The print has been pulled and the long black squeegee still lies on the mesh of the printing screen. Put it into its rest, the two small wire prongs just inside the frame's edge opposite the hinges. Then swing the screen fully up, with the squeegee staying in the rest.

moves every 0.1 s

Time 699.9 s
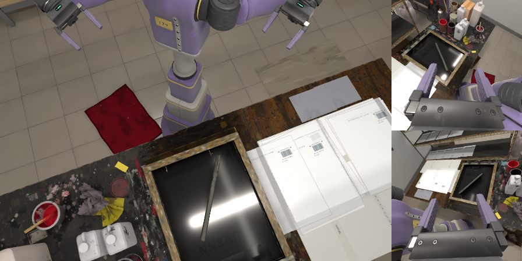C572 R430645361570543443430520431068e389673415 L550647362444553436423498564068e576670422

R500500502 L500499502
R500501502 L500501502
R500504502e500504501 L499504502e499501505
R499508502e499507501 L499508502e498504507
R499512502e499512501 L500512502e498508506
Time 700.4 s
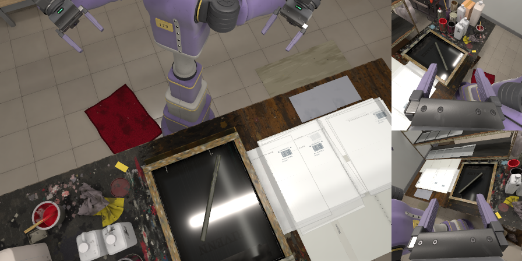C572 R430648361570543443430520431068e389675415 L550650362444553436423497564068e576671424

R499516502e499516501 L500516501e498512505
R500520501e499519502 L500520501e497516506
R500524501e499522503 L500524502e497519507
R500523502e499521504 L500523502e498519506
R500517502e499516502 L500516502e498514503
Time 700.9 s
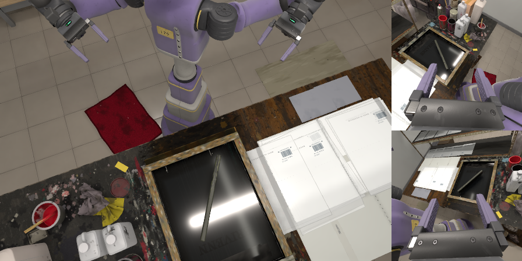C572 R430660361570543443430520431068e388686417 L550662362444552436423498564068e574680427

R500515502e499516500 L500515502e499513502
R500519502e499519500 L500519502e498517502
R500521501e499521500 L499521501e498519502
R500522501e499522500 L499522501e498520502
R499522502e499523500 L500522501e498520502
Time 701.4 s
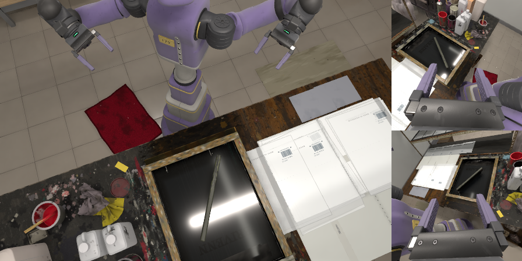C572 R430671361570543443430520431068e388696417 L550673362444553436423498564068e573690429

R500522502e499522500 L500522502e498520501
R500522502e499522500 L500522502e498520501
R500522502e499522499 L500521502e498520501
R500522501e499522499 L500521502e499520501
R500521501e499522499 L500522501e498520501
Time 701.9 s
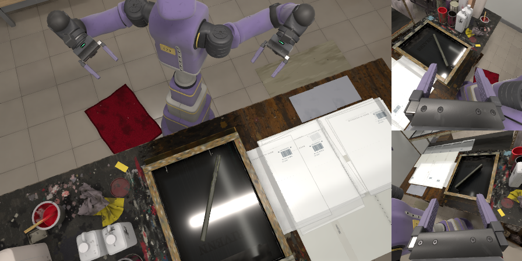C572 R430684361570543443430520431068e387709417 L550686362444553436423498564068e572701430

R500521501e499522499 L500522501e498520501
R500521502e499522499 L500521502e498520500
R500522502e499523500 L500522502e498521501
R500522502e499522500 L500522501e498520501
R500520501e499520499 L500520501e498519500
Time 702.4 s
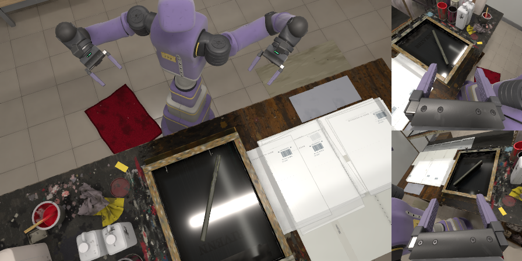C572 R430696361570543443430520431068e386721417 L550698362444553436423498564068e571713430

R500521501e499521500 L500521502e498520500
R500520502e499521500 L500520502e498519500
R500520502e499520499 L500519501e499519499
R500519502e499520499 L500519501e499520498
R500520501e499520499 L500520502e499522498
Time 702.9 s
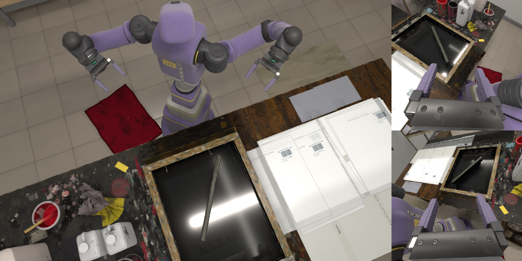C572 R430707361570543443430520431068e386732417 L550709362444553436423498564068e570724430

R500519501e499520498 L500519502e500521497
R500515502e499517497 L500515502e500517497
R500510502e499512497 L500510501e500513497
R500506502e499507499 L500506501e500508498
hold
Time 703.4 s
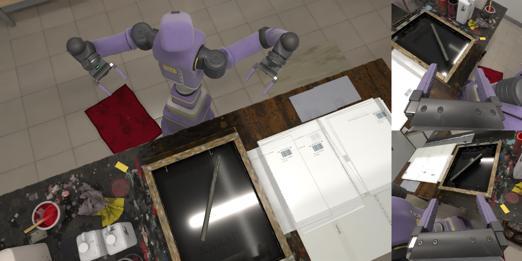C572 R430714361569543443430520431068e385740416 L550716362444553436423498564068e570733429

L501501502
hold
R500500501
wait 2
L501500499
L503500495499498499500
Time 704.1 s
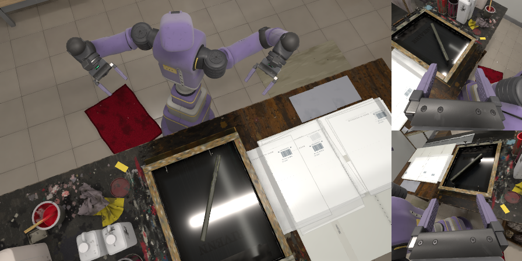C572 R430714361570543443430520431068e385740416 L551716362444553436423498564068e570733429

L506500489497495498500
L509501483496494497500
L512501477495492496500e505500490
L516501472494490495500e506500488
L519501467492489493500e506500487
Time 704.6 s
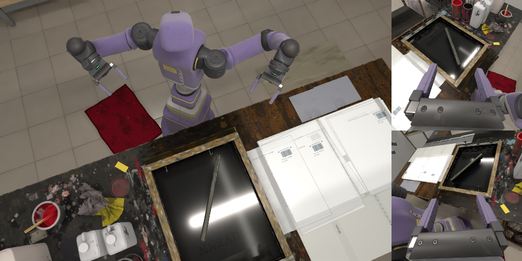C572 R430714361570543443430520431068e385740416 L556716351457551426416507554068e572732425

L521500463490488491500
L522499460489488489500
L522497458487489486500e506497483
L520495457484489483500e506499481
L516492456481491481500e506502478
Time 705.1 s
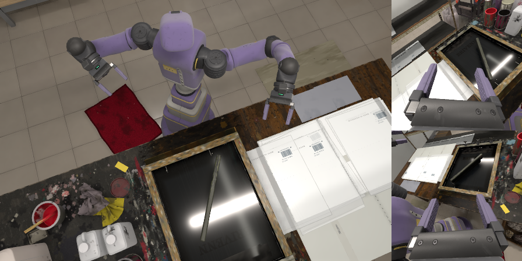C572 R430714361570543443430520431068e385740417 L568716328484539409412537531068e575731416

L509488456479494478500
L500486457477498475500
L488485460476502473500
L474485465475507470500
L462489469475511464500e501501473
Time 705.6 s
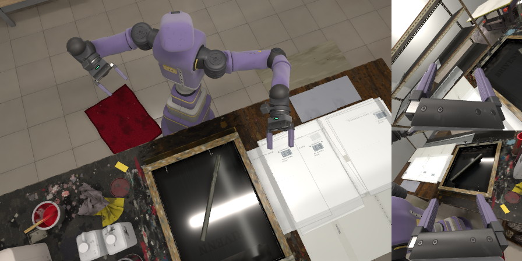C572 R430714361569543443430520431068e385740417 L565709304493503400441581506068e577731402

L456496474476513455500e499498472
L459505477478510441500e497497470
L467514477478503427500
L474523477476499418500
L475529478474500415500
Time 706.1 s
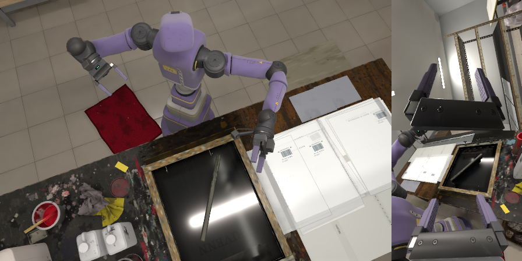C572 R430714361569543443430520431068e385740417 L546714289469486406553580471068e576730387

L467532483472506417500
L454533491470514423500
L444534500470522432500
L442538507472527439500
L448544511474528444500
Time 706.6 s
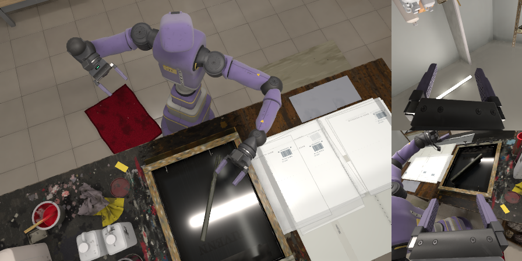C572 R430714361569543443430520431068e385740417 L521733284433505426561448441068e571734373

L457550512476529446500
L469553510479528449500
L481554508481526452500e483515479
L490553506483525455500e482518480
L499551504485523457500e482518482
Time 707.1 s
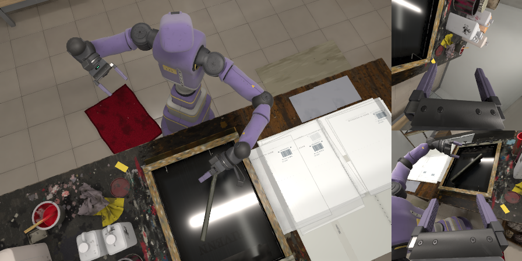C572 R430714361569543443430520431068e385740417 L505763288428553455459415466068e563742361

L505546502488521461500e483514485
L509541501491519464500e483513486
L512535500493517466500e483513488
L514529500494515469500e484512489
L515523500496513473500e485511491
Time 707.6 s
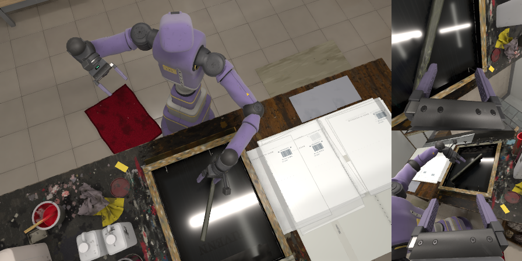C572 R430714361570543443430520431068e385740417 L511785288462585464408460503068e556748355

L514519500498510477500e486510492
L513515500499508480500e487509493
L511510501499507483500e489508494
L509507501499505487500e491506496
L507505501500504490500e491505496
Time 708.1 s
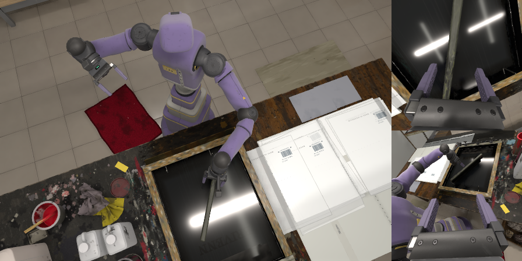C572 R430714361570543443430520431068e385740417 L517793287488593466402494519068e551753353

L504503502500502494500
L501501502
L501499501500500499500
hold
hold
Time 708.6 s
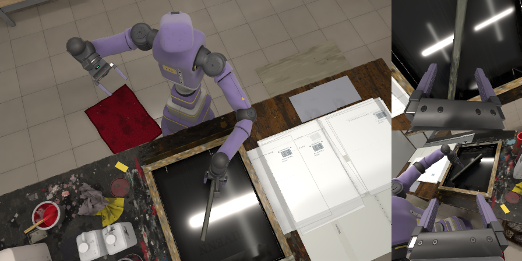C572 R430714361570543443430520431068e385740417 L519794287493594467402500521068e550753352

hold
L500499502
hold
L500498503
L500498504
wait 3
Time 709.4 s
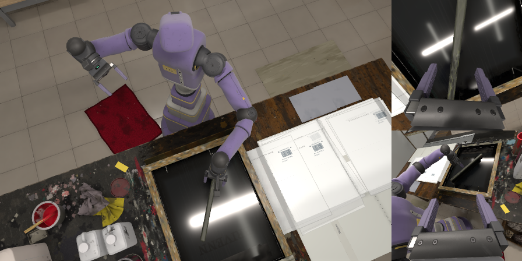C572 R430714361570543443430520431068e385740417 L519793288493594467402500520068e550753352

L499508498500500500496
L499518494500500500490
L499528491
L498534489499500500491
L498535489
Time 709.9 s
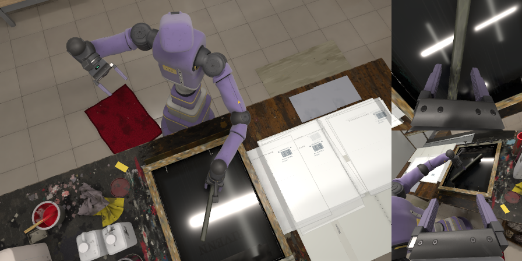C572 R430714361570543443430520431068e385740417 L518807282493594467402500521052e545757351

L498533489
L498526492
L499518496
L499509499
hold
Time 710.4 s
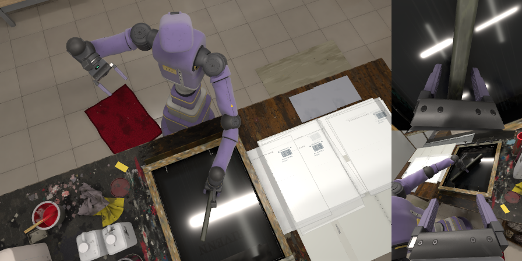C572 R430714361570543443430520431068e385740417 L517818279493594467402500521052e535761348

hold
L501499502500499500460
L501499502500499500460
L500498502500500500460
L500498502500500500460
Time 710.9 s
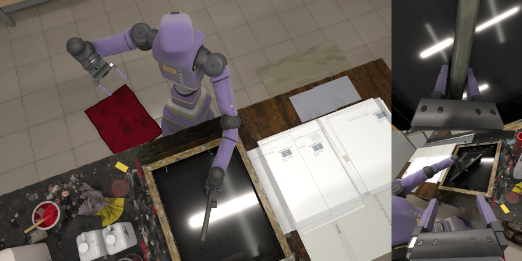C572 R430714361570543443430520431068e385740417 L517818278493594467402500520022e535761348

L500499502500500500471
L500499503
hold
hold
hold
L500490502
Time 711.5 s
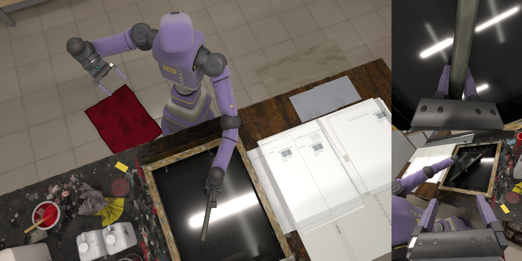C572 R430714361570543443430520431068e385740417 L517818278493594467402500520022e535761348

L500479502
L499467503499501501500
L498459506499503501500
L494458512499507500500
L490465519499512500500
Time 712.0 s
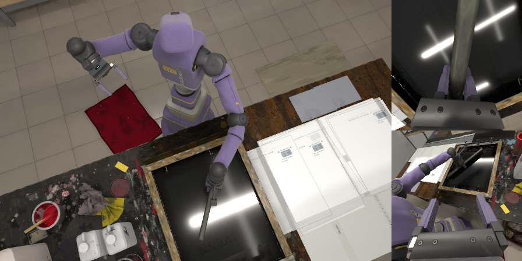C572 R430714361570543443431520431068e385740417 L516801281492594467403500525022e543756349

L486480524500515500500
L485493526500517501500
L485498526500518501500
L485499527500518500500
L484500527500518500500
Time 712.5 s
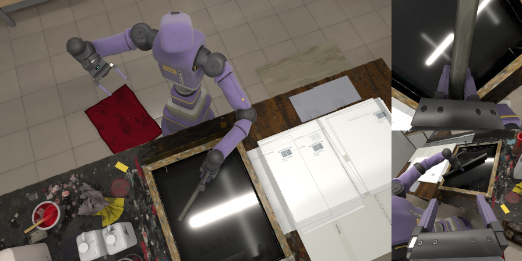C572 R430714361570543443431520431068e385740417 L508797294481594471416500555022e551755353

L484501527500518500500
L485500527500518500500
L485500527500518501500
L485500527500517501500
L485500528500517500500
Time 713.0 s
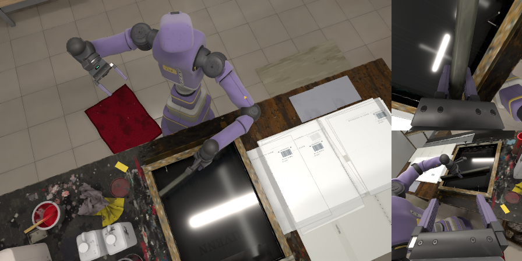C572 R430714361570543443431520431068e385740417 L500798308472594479440500580022e555755356

L485500526500517500500
L486500524500516500500
L490500520500513500500
L493499514500509501500
L497499508500504501500
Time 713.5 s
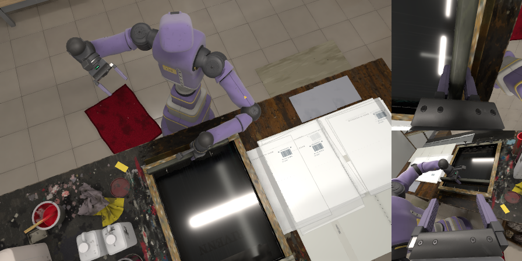C572 R430714361570543443430520431068e385740417 L493799319468594487463500593022e555755357

hold
L500498501
hold
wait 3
L500499500
hold
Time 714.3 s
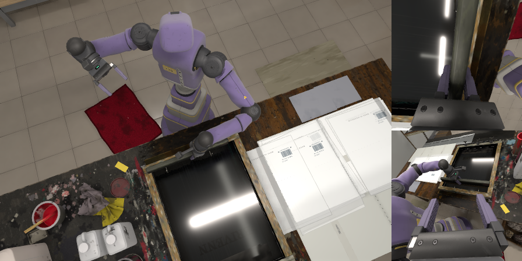C572 R430714361570543443430520431068e385740417 L493799319468594487463500593022e555755357

L500498501
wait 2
L501508502
L501517502
L500521502
L500522501
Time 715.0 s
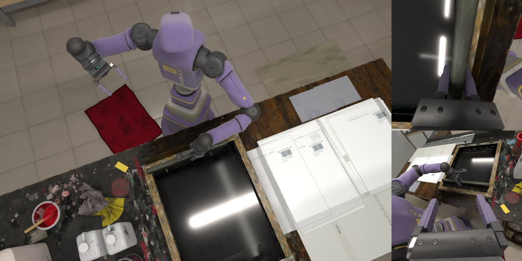C572 R430714361570543443430520431068e385740417 L493806319468594487463500593022e554758357

L501521502
L501520502
L500516502
L501511501
L501505501
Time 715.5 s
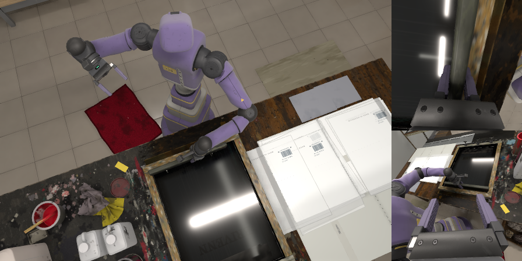C572 R430714361570543443430520431068e385740417 L493816319468594487463500593022e553762358

hold
hold
L500500502500500500524
hold
hold
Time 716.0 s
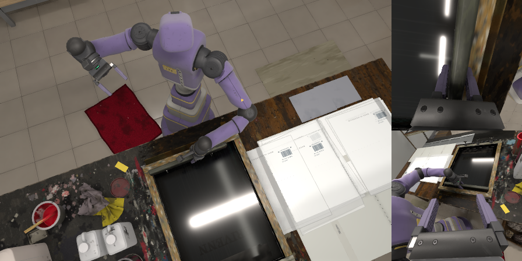C572 R430714361570543443430520431068e385740417 L493817319468594487463501593035e553762358

hold
L500499501
hold
hold
hold
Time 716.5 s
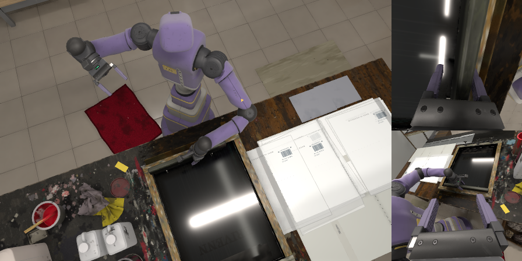C572 R430714361570543443430520431068e385740417 L493817319468594487463500593046e553762358

L500490501
L501479501
L503466500500498500500
L506460500501496500505
L512471500503490499500
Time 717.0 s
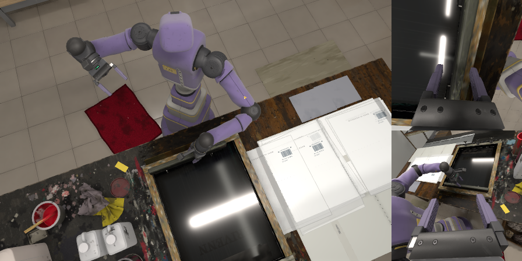C572 R430714361570543443431520431068e385740417 L495802319469594486459500591051e555757358

L519486499504485497500
L522495498504483497500
L522498498504482497500
L523499498504482497500
L523499498503482497500
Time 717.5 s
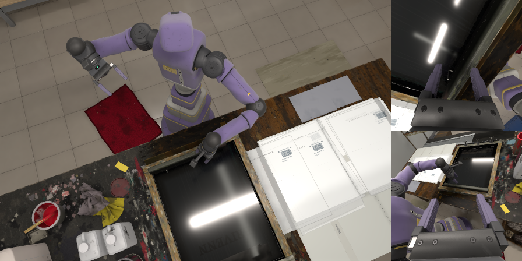C572 R430714361570543443431520431068e385740417 L507800318479597485431496572051e560752360

L522498498503482497500
L522498499503483497505
L522499499504483497500
L522499499504482497500
L522498499504482497500
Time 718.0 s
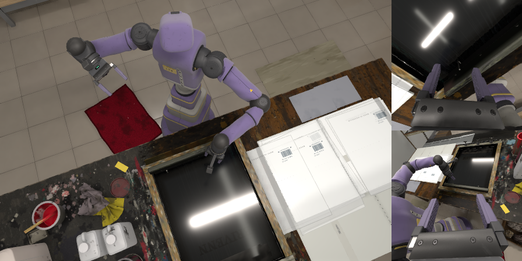C572 R430714361570543443430520431068e385740417 L519800316489599487410496544056e563748363

L522498499503483497500
L523499501503483497500
L523499504502482498500
L524499510500482498500
L525501517499482498500
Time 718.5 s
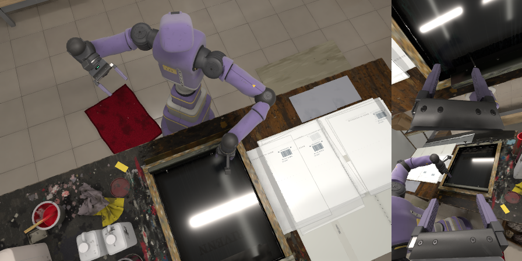C572 R430714361570543443431520431068e385740417 L532800319497599488401499512056e567743367

L526502524497482498500
L526503530495483498500
L526503536494484498500
L526505538493484498500
L524513535493484499500
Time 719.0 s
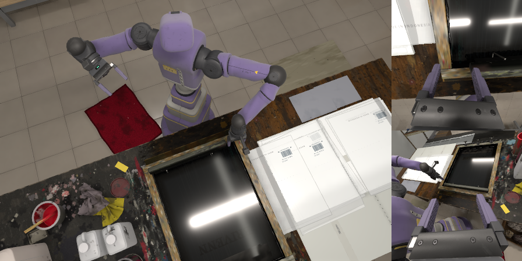C572 R430714361570543443431520431068e385740417 L546802336506597477402501479056e572722379

L521521529493485499500
L513530515495489499500
L506537502497493500500
L503534498498496500500
L501526499
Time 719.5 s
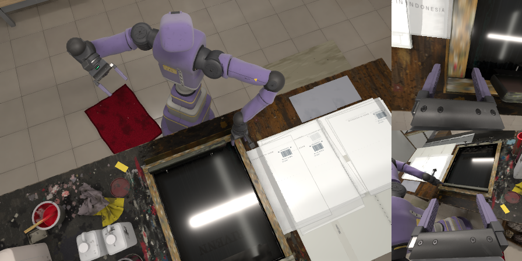C572 R430714361570543443430520431068e385740417 L552820340510595471407499464056e573729377

L500519499
L500516500
L500509501
hold
hold
L499499501500499500460
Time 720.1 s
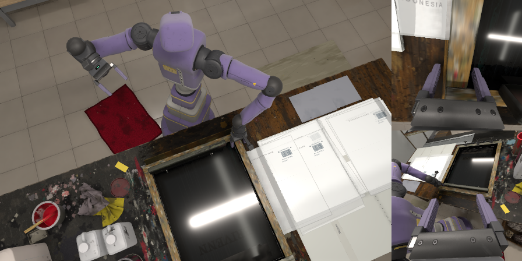C572 R430714361570543443430520431068e385740417 L552826340511595471407500464056e572735375

L499499501500499500460
L500499501500500500460
L500499501500500500460
L500499501500500499464
hold
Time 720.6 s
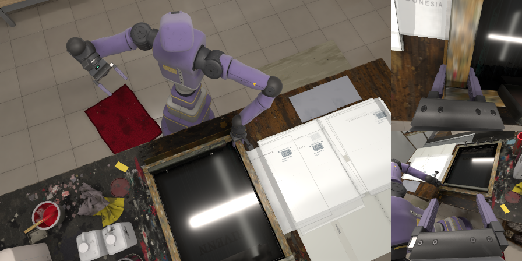C572 R430714361570543443430520431068e385740417 L551826340511595472407500464035e572735375

hold
hold
L500492501501500500500
L500484501502500501500
L501475500503500502500
L501467499504500502500
